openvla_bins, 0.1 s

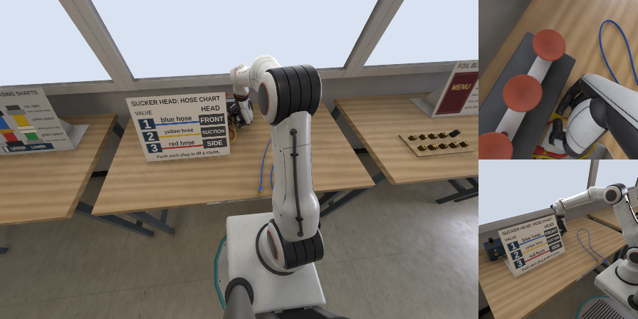R -43 -208 909, -62 40 68, 78 36 50, 0, tips 24 50 154, 26 78 156, 9 65 88, -15 61 79, -31 60 72. Base. Camera 1518, 0 -56 -83

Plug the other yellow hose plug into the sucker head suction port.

128 126 129 128 129 130 0 128 128 128 128 128 128 128 128 128 128 128 128 128 128 128 128 128 128
